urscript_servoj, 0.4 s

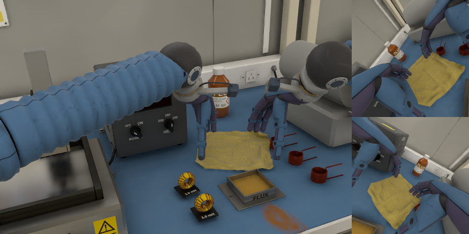R joints 105 48 -96 117 -124 67 -87, 742 -125 60, 5 27 -96, 98 -18 0, 116, tips 15 -23 140, 23 110 142, 6 110 142, -11 111 138. L joints 98 33 -86 98 72 -60 38, 801 -4 59, -5 -7 -100, -84 55 1, 116, tips 15 26 139, 23 -110 143, 6 -110 142, -10 -111 138. Torso joints 227. Camera 144 291 463, 86 -29 -43, -35 -94 -5
servoj([1.8330, 0.8383, -1.6836, 2.0391, -2.1647, 1.1780, -1.5221]) # right
rq_move(0) # right
set_thumb([0.015, -0.023, 0.140]) # right
set_index([0.023, 0.110, 0.142]) # right
set_middle([0.006, 0.110, 0.142]) # right
set_ring([-0.011, 0.111, 0.138]) # right
servoj([1.7041, 0.5718, -1.5043, 1.7170, 1.2489, -1.0516, 0.6659]) # left
rq_move(0) # left
set_thumb([0.015, 0.026, 0.139]) # left
set_index([0.023, -0.110, 0.143]) # left
set_middle([0.006, -0.110, 0.142]) # left
set_ring([-0.010, -0.111, 0.138]) # left
set_torso([0.227])

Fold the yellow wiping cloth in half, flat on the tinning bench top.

servoj([1.8299, 0.8340, -1.6874, 2.0450, -2.1796, 1.1928, -1.5021]) # right
rq_move(67) # right
set_thumb([0.015, -0.004, 0.142]) # right
set_index([0.023, 0.093, 0.142]) # right
set_middle([0.006, 0.094, 0.142]) # right
set_ring([-0.011, 0.094, 0.138]) # right
servoj([1.7023, 0.5628, -1.5080, 1.7088, 1.2469, -1.0571, 0.6647]) # left
rq_move(52) # left
set_thumb([0.015, 0.012, 0.143]) # left
set_index([0.023, -0.094, 0.143]) # left
set_middle([0.006, -0.093, 0.142]) # left
set_ring([-0.010, -0.094, 0.137]) # left
